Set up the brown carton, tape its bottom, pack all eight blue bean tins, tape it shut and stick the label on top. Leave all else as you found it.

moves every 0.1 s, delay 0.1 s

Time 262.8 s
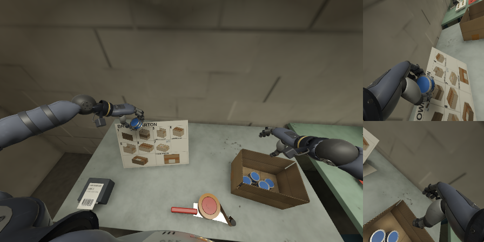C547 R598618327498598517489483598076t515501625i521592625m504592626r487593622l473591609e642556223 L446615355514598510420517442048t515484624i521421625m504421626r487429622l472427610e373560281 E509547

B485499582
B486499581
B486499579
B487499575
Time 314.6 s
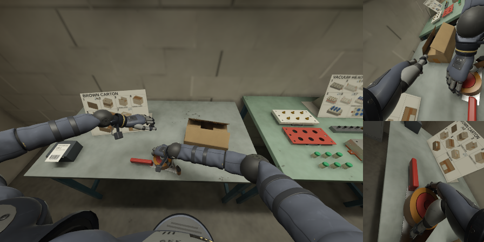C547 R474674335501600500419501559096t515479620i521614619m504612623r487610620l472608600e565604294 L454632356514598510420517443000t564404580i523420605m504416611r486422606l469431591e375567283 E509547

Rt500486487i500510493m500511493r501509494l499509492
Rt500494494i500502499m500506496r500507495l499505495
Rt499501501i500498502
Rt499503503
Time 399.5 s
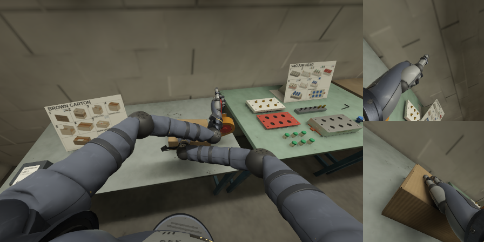C547 R503670367501594534503466594031t555604575i527644596m504655600r482646596l460623585e569599297 L562593380582469549552500414000t567406580i522448579m505455573r488457571l471452574e467580323 E509547

Rt502499500
Rt503499500m501489512r501494507l500501500
Rt504499501m501489511l500501499
Rm501490510l500500501 L498500505500498500500
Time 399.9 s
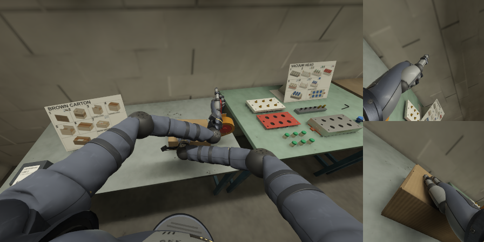C547 R503670367501594535503465594031t556604574i527643597m504654601r482645597l460623584e569599297 L562593380582469549552500414000t567406580i522448579m505455573r488457571l471452574e467580323 E509547

Rt500500501l501499502 L495500511500496500500
Rm500489511r500493507 L491501518500495500500e500509497
Rt499500501 L487502523501494500500
Rt499500501l500497503 L483502519501494500500
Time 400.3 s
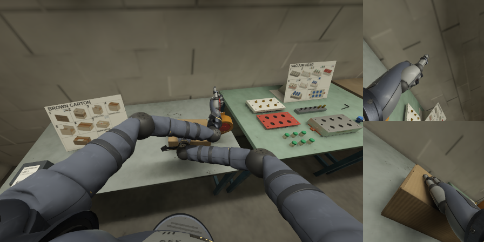C547 R503670368501594535503465594030t557604574i527643597m505654601r483645598l460624585e569599297 L560593384579469553555500417000t567406580i522448579m505455573r488457571l471452574e467582322 E509547

Rt501499501i500494506m500488511r500495505l500496503 L482500510m501500495
Rl500497502 L486496503
Rl500500499 L491490502r500500496
Rr500495505l500499500 L495484503m500500495l500501498e491488506
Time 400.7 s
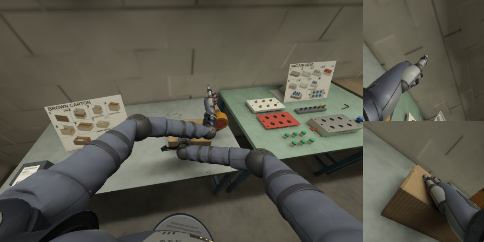C547 R503670368501594535503465594030t557603575i527643597m504653602r482644598l460621586e569599297 L553593388576467556560501420000t567406580i522448579m505456573r488458571l471452574e464583322 E509547

Rt500500501m500488512l500499501 L497482503e493485507
Ri500495505l500500501 L498481503r500500496
Rl500501500 L498482503i500501497
Rt501499501r500495505l500499501 L497484503l500501498
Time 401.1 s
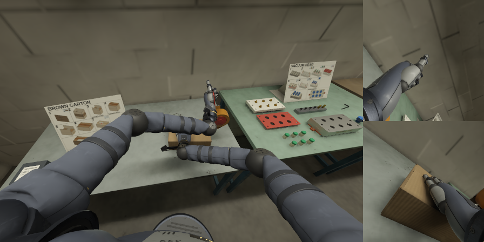C547 R503669368501594535503465594030t557604574i527643597m504654601r482645598l460622585e569599297 L552585389575466557560500420000t567406580i522448579m505456573r488458571l471453574e461578325 E509547

Rt500500501l500501500 L496488502
Rt499500501l500500501 L494493502
Rl500500501 L492496502
Rt496501501 L488499502
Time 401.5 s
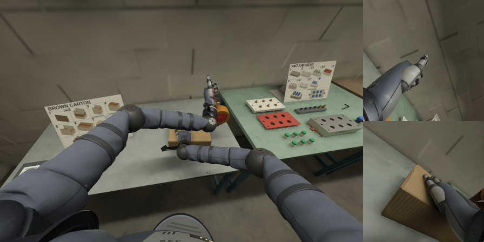C547 R503670368501594535503465594030t557604574i527643597m504654601r482645598l460624585e569599297 L551580389576467556560500420000t567406580i522448579m505456573r488458570l471454574e459575326 E509547

Rt497500500l501497503 L485502502
Rt499500500i500495506m500487513l500500499 L482503503
Rt502500499 L480504503r500500496
L480503502l500501498
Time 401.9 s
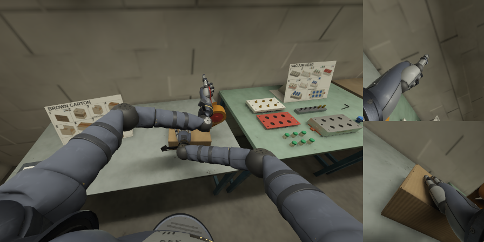C547 R503670368501594535503465594030t553604575i527644597m504654601r482645597l461621587e569599298 L546579389576467557560500420000t567406580i522448579m505456572r488459570l471454573e453575327 E509547

Ri500495506 L480503501
Ri500495505m501486514 L485503502
Rt501500500i500495506
Ri500494506 L499503502
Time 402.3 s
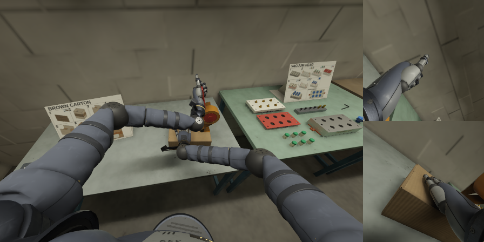C547 R503670368501594535503465594030t556604574i526644597m504654601r482645597l460623585e569599298 L538580389576468556560501420000t567406580i522449579m505456572r489459570l471455573e445574327 E509547

Ri500495506r501495506
Ri500493507
R501505500t499500500i500494506 L498503503
R501495504i500493507 L496503503
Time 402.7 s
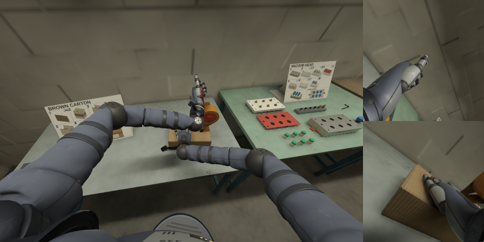C547 R503670368501594535503465594031t557604574i527644597m504654601r482645597l460623585e569599298 L537580389576468556560501420000t567406580i522449579m505456572r489459570l471455573e445574327 E509547

R505487503493497500500i500496504 L493503503
R512481498492493499500i500498502m501487511r501497503 L491503502
R519480488491490499500i500503496m500489508r500503497e537476504 L491503502
R525484477491487499500i500505495m500495504r499505495e544474500 L492503500
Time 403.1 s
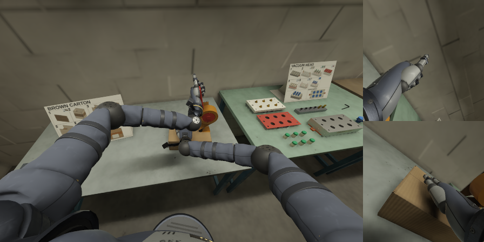C547 R506664367500596529498471596022t556604574i527638602m505643612r483640603l460623585e575595298 L535580389576468557560501420000t567406580i522449579m505456572r489459570l471455573e443573327 E509547

R528488471491484498500m499507494 L492503499
R528490470490483498500m499512490 L492503500
R527491471490484498500i500500499m499511491r500502497 L491503501
R527491471491484498500m500509491e537471491 L491503500
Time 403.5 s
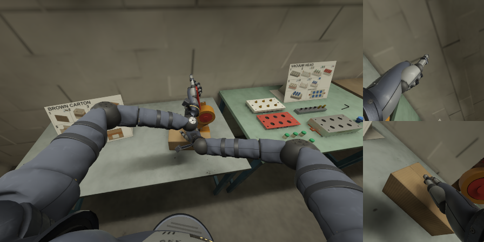C547 R516659355498599517477483596026t556604574i527643597m504645611r482645598l460623585e593585297 L531580389576468557560501420000t567406580i522449579m505456572r489459570l471455573e439573327 E509547

R522493476493487499500e529474492 L488503500
R515497483495491499500m500501499r500501498 L483503500500500500500
R508501491497495499500m500499500r500501498 L478503500500500499500
R503504497r500502497 L474503501500500498500i500501497e481497497
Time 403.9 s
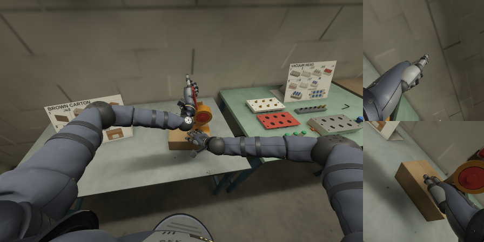C547 R525656345497600507459493591029t556604574i527643597m504651605r482644599l460623585e605575294 L526580389576468557560500420000t567406580i522449579m505456572r489459570l471455573e434572326 E509547

R500505500m500502497r500502497 L473503501500500498500
R500506501 L473503500501500498500
R500508501 L473504500501500498500
R500510500 L473504500500500497500
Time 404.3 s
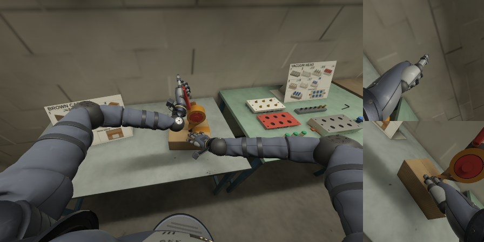C547 R526658344498600505457494590029t556604574i527643597m504653603r483642601l460623585e606575293 L515580389575465557560499420000t567406580i522449578m505456572r489459570l471455573e425571324 E509547

R500512500 L472505500500500496500
R500512501 L471505500500501496500
R500512501 L471505500500501496500
R500513500 L471505501500500496500e481500491
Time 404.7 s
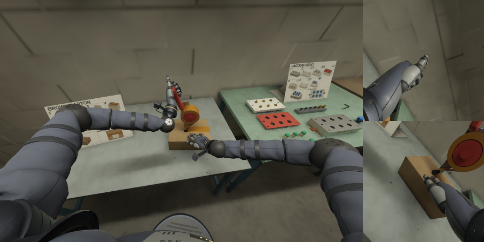C547 R526662344498600506457494590030t556604574i527643597m504654601r483643600l460623585e605579293 L503580389573461557560495420000t567406580i522449578m505456572r489459570l471455573e416572321 E509547

R500513500 L472506502500500496500e484499492
R500513501m500497504 L472506503500500495500e483500491
R500512501i500500501r500501498 L473507503500500495500e485502491
Ri500500501m500495506r500501498 L473507503500500495500e486502491
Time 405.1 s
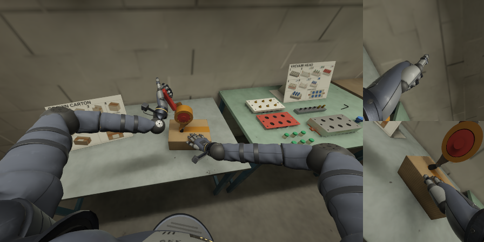C547 R526664345497599510458490590032t556604574i527644596m504656598r482645598l460623585e605582292 L491581389569455556559490420000t567406580i522449578m505456572r489459570l471455573e408571318 E509547

R500510501i500499502r500501498 L473507503500500495500e487502491
Rm501494507r500501498 L473508503500500495500e486502490
Rm501493508r500500498 L473508503500500495500e487503490
R501509501493499498500i501499501r500500498 L474507503500500495500e488501491
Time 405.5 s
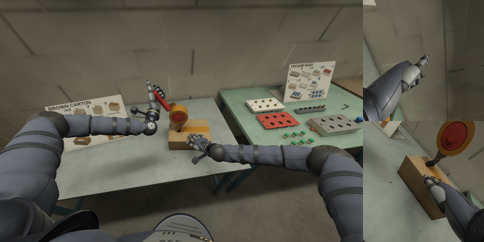C547 R526665345496599511458488590032t556604574i527645596m504657598r482646597l460623585e605583291 L480582389565449556558485420000t567406580i522449578m505456572r489459570l471455573e402572314 E509547

Rm501492509r500501496 L480506503500500496500
Rr500502495 L490504503
Ri500498502m501492510r499503494
Rm501491510r500500499
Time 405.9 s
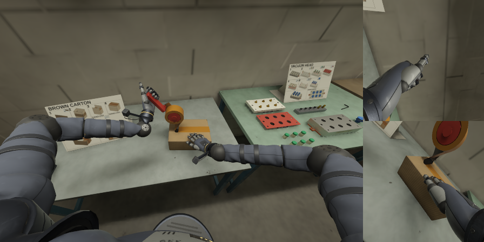C547 R526665345495599510458489590032t556604574i527645595m504656598r482646594l460623585e606583291 L472583389561444556557481420000t567406580i522449578m505456572r489459570l471455573e398572311 E509547

R500509500i500497503m501490511r500500502 L500502503
Ri500497504m501489512 L494504503500500500500r500500496
Rm501489512r500498504 L484507503500500497500
Rm501488513r500497504 L477509503500500496500
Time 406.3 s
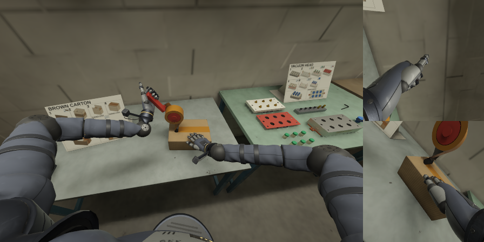C547 R526665345495599510458489590032t556604574i527644596m504656598r482648593l460623585e605583291 L471584389561444556557481420000t567406580i522449578m505456572r489459570l471455573e398572310 E509547

L475509502500500496500l500501498
Ri501498502m502487514 L476509502500500496500
L477509503500500496500
Ri501498502m502487514 L479509503500500496500
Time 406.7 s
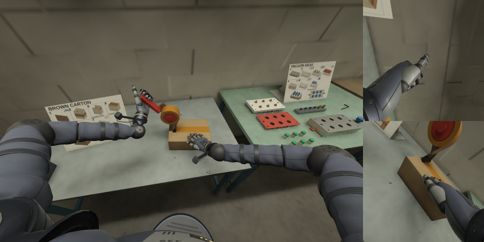C547 R526664345495599511458488590031t556604574i527644597m504655599r482646596l460623585e605583291 L461586389556439556555476420000t567406580i522449578m505457572r489460570l471456573e394574307 E509547

Ri500497502m502486514r501499501 L480509502500500496500
L481509502500500496500
Ri500498502m502486514 L481509503500500497500e496500496
Ri500497504 L481509503500500497500e495497496
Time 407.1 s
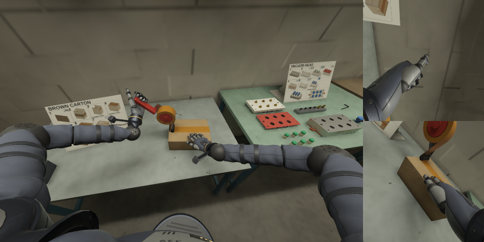C547 R526664345495599511458488590030t556604574i527642597m504655600r482645597l460623585e605583291 L452589389550434556552471420000t567406580i522449578m505457572r489460570l471456573e391575304 E509547

Ri500497503m502486514 L481508502500500497500i500501497r500499495
Ri500498503m502485514 L482508502500500497500
Ri500498502 L482508503500500497500
L483508503500500497500m500499495
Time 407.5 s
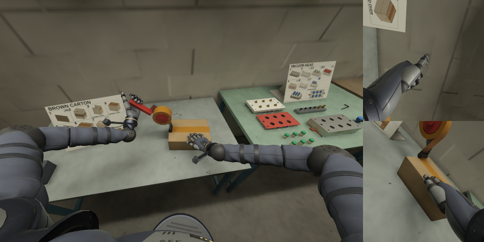C547 R526664345495599511458488590030t556604574i527642598m504654601r483645597l460623585e605583291 L444592389545431556550468420000t567406580i522449578m505457572r489460570l471456573e389574302 E509547

Ri500499501m502485514 L486507502500500498500
Ri500499502 L488507502500500499500
L489506502500500497500
Ri500500501m502485515 L489505502500500496500l500501498
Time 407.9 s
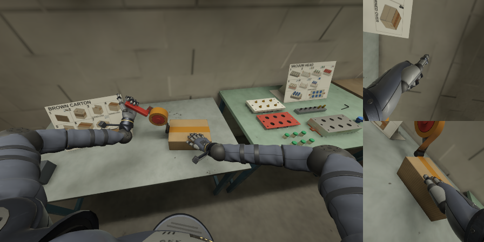C547 R526664345495599511458488590030t556604574i527642598m504654601r483645597l460623585e606583291 L438595389543429556549466420000t567406580i522449578m505457572r489460569l471456572e388575300 E509547

L489504502500500496500
Ri500498502m502484515 L491506503499500496500
Ri500496504 L494507503
Ri500497503 L499508502
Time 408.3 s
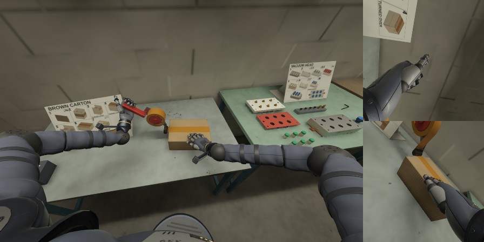C547 R526664345495599511458488590030t556604574i527643598m504654601r483645597l460623585e606583291 L433597389540427556548465420000t567406580i522449578m505457572r489460569l471456572e387576299 E509547

Ri500499500 L504507502
Ri500500499 L508506502
Ri500501498 L509504503
Ri500500499 L509505502
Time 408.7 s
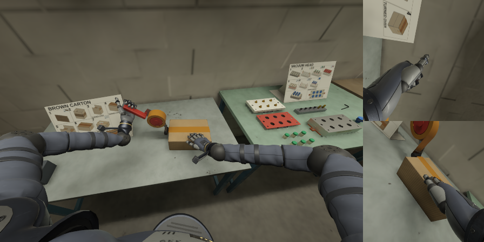C547 R526664345495599511458488590029t556604574i527642598m504654602r483645597l460623585e606583291 L434600389540427556547464420000t567406580i522449578m505457572r489460569l471456572e389578300 E509547

Ri500501499 L508508502
Ri500501500 L507511502499500497500i500501496
Ri500500501 L505513502
Ri500500501m503483515 L504510502
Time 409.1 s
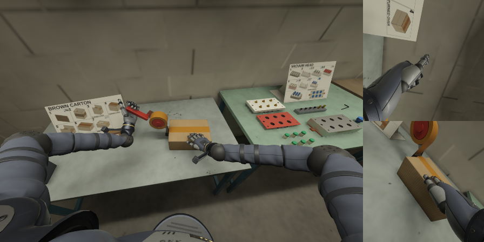C547 R526664345495599511458488590030t556604574i527644596m504654601r483645597l460623585e606583291 L437603389541428556548465420000t568407580i522449578m505457572r489460569l471456571e391580301 E509547

L504505502
Rm503483516
Ri500501499
Ri500501498
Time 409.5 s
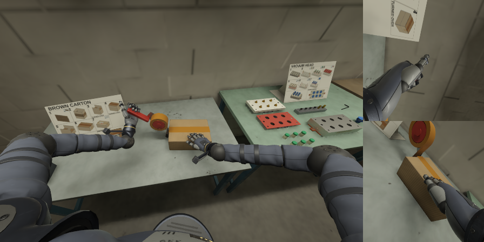C547 R526664345495599511458488590030t556604574i527644597m504654601r483645597l460623585e606583291 L437606389541428556549465420000t568407580i522450578m505457572r489460569l471456571e392581301 E509547

L496500501e500499501
L485502500i500501496e496496498
Ri500500499 L477501499m500499495
Rm502482517 L473500498500500496500
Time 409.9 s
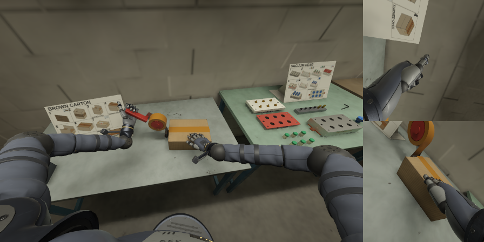C547 R526664345495599511458488590030t556604574i527643598m505654601r483645597l460623585e605583291 L433606388540428556548464420000t568407580i522450578m505457572r489460569l471456571e391580301 E509547

L470495498
Ri500501498 L468487500
R502511498 L468479501
R502509499i500502497 L470474502
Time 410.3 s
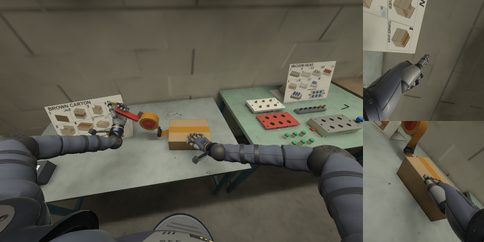C547 R526664345495599511458487590029t556604574i527642599m505653602r483645597l460623585e606583291 L420602387539427556547464420000t568407580i522450578m505457572r489460569l471456571e386577296 E509547

R501504501m502483515 L477474502499500497500
R501498504i500502496 L485478502
R501491506m501484513 L493482502500500496500
R501484507m500487511e495475513 L497483501500500496500
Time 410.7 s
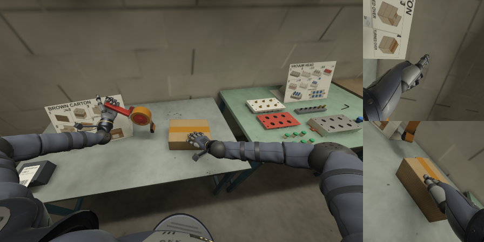C547 R526661347496599509457490590026t556604574i527642599m507647608r483645597l460623585e606581291 L411592387538426556547463420000t568407580i522450578m505457572r489460569l471456571e379570289 E509547

R503475504495500498500m498491507e499470511 L500482501500500495500
R506464499496500498500m498499501e504466507 L499480499500500495500
R513460493495500498500m498512490e512463500 L499480498500500495500
R521460489494500497500m499514487e516459495 L499481499500500495500
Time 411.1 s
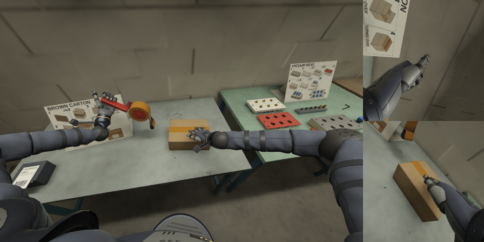C547 R528649347498600504457496590022t556604574i527642599m505638616r483645597l460623585e607570294 L410585386534424556545461420000t568407580i522450578m505457572r489460569l471456571e377567286 E509547

R528462487492500496500m499512488 L500483500499500495500
R530463487492500496500 L500484500499500494500
R526468488493500497500m500503497l500500501 L499485499500500495500
R520475490494500497500 L500488499500500496500
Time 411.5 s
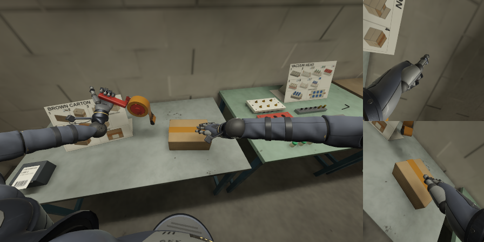C547 R539633341503600494457507590029t556604574i527642599m504652602r483645597l460623585e614553290 L410578387530423556542458420000t568407580i522450578m505457572r489460569l471456571e375565284 E509547

R513485494496500498500 L500493499
R505494498l500500499 L500497500
Rl500499500
R500500500l500500499
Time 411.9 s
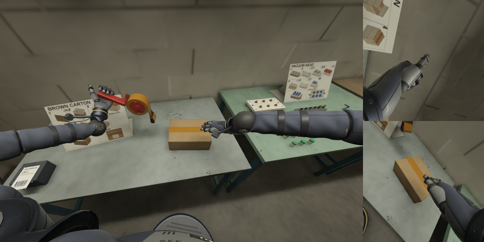C547 R544628339505599489458512590029t556604574i527642599m504653602r483645597l460623585e618547286 L410576386529422556542458420000t568407580i522450578m505457572r489460569l471456571e374564283 E509547

hold
hold
hold
R501500499 L501498498
L501498497
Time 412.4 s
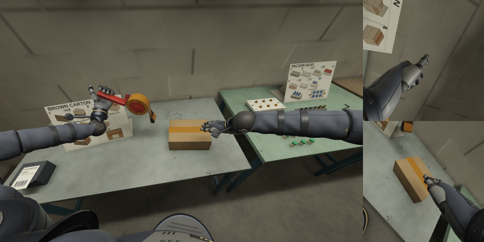C547 R544628339505599489458512590029t556604574i527642599m504653602r483645597l460623585e618546286 L410576386529422556542458420000t568407580i522450578m505457572r489460569l471456571e374564283 E509547

hold
hold
hold
hold
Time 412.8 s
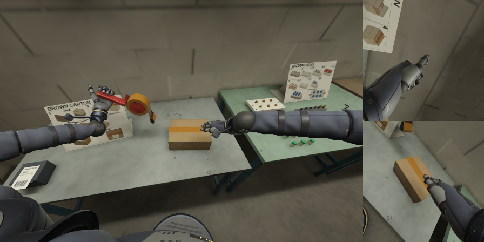C547 R544628339505599489458512590029t556604574i527642599m504653602r483645597l460623585e618547286 L410576386529422556542458420000t568407580i522450578m505457572r489460569l471456571e374564283 E509547

Rt511493503i499501499m500499501
Rt529467516i498498502m500495504r500498502
Rt525433532i496491506m500490505r502497502l503501500
Rt493405538i496489507m500485504r504490505l506500501
Rt447398523m499486501r504491504l508500501
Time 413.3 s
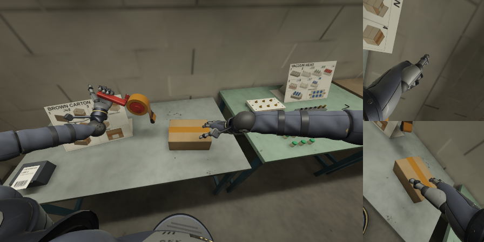C547 R544628339505599489458512590067t584559598i524636604m504645607r484642600l462624584e618547286 L410576386529422556542458420000t568407580i522450578m505457572r489460569l471456571e374564282 E509547

Rt435423501i498496502m499491500l506501499
Rt455459491m500494500r501495502
Rt480482491
Rt495494494l501501499
